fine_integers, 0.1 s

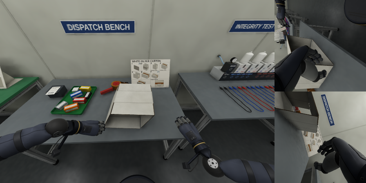R 425 -268 889, 80 -21 -56, 56 62 55, 31, tips 15 24 124, 21 70 125, 4 70 125, -12 70 122, -28 73 109. L 409 251 869, 60 12 -79, 12 96 23, 31, tips 15 -25 124, 21 -70 125, 4 -70 125, -13 -71 121, -28 -73 109. Base. Head 0 41. Camera 134 0 1411, 75 0 -66, 0 -100 0
42510,-26813,88935,10381,19194,2656,3119,1510,2385,12426,2105,6984,12513,378,7024,12530,-1239,7017,12172,-2774,7277,10923,40911,25094,86883,2508,24891,2453,3052,1526,-2450,12402,2102,-6989,12538,402,-7016,12549,-1266,-7058,12142,-2753,-7258,10940,0,0,0,2,7208

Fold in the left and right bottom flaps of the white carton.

41431,-26866,88391,8872,18640,2898,3115,1521,2328,12454,2102,7007,12491,381,6945,12541,-1244,7098,12176,-2773,7263,10922,41358,23802,86995,3164,23717,2947,3095,1538,-2411,12410,2101,-7035,12506,427,-7028,12583,-1269,-7003,12145,-2744,-7198,10929,-6,0,3,8,7207
